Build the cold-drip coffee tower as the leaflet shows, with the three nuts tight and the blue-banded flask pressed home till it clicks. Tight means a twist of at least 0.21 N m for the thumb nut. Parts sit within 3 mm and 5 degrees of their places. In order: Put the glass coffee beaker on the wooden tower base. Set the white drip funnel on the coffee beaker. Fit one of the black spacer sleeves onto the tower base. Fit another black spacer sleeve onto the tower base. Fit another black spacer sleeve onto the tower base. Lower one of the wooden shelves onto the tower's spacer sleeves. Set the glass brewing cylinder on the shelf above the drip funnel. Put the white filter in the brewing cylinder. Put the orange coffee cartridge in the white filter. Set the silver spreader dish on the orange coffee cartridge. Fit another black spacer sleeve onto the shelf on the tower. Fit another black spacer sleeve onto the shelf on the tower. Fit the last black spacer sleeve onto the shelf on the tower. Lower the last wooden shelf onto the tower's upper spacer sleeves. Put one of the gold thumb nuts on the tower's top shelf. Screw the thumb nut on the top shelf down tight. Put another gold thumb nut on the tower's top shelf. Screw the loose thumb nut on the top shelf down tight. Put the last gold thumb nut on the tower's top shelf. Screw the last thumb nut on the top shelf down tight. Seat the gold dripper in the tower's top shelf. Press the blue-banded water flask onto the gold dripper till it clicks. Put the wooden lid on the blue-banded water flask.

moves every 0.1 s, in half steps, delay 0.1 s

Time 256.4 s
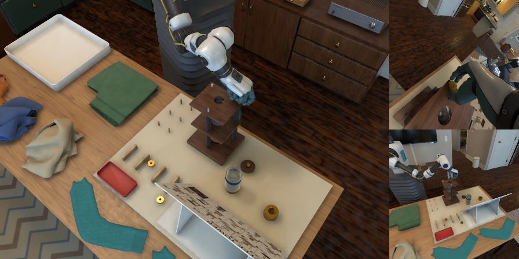C556 R531727436499600499597501474030t515524624i524568626m506569625r490540565l479539558e486720506

R500500504502416498500t500505500i500494500m500496500
R500498504502452498500t500499500i500499500m500496501
R500500504502504500500t501511497i499493498m500496499r500500499l500500499
R500500502500556500500t502523492i498488496m500492496r500500497l500500497
R500502502500590500500t501522493i498489496m500493496l501500497
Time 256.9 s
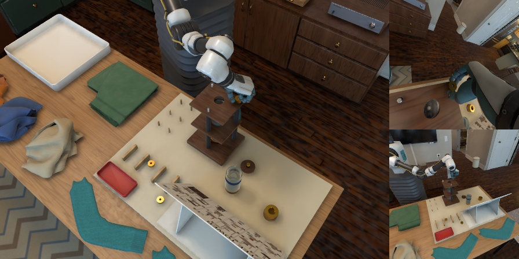C556 R531727436500600500599500513021t515528624i524564626m506564625r490540566l479539559e485709498

R500500504500606500500t502521493i498489496r500500497
R502500502500608500500t503524492i498487496m500491496r500500497l501501497
R502500502500608500500t504527490i497485495m499488495
R502500502500610502500t505528489r500500497
R502500502500610502500t505527490m499489495r500500497l500500498
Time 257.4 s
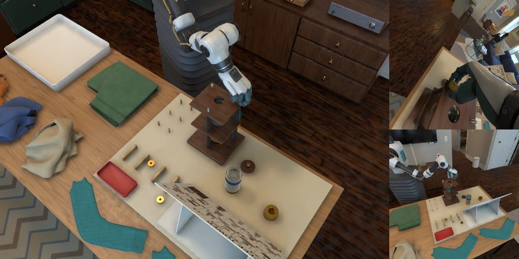C556 R531728436501600501568500427019t513529624i524563625m506564624r490540561l479540555e490724511

R502500502500612502500t505526491i498486495m500490496l500500498
R500500502500610504500t505524491i498487495m500491496r500501497
R500500502500610504500t505523492l500501498
R502500502500610504500t504522493i497488496m500492497
R502500502500606502500r499501499
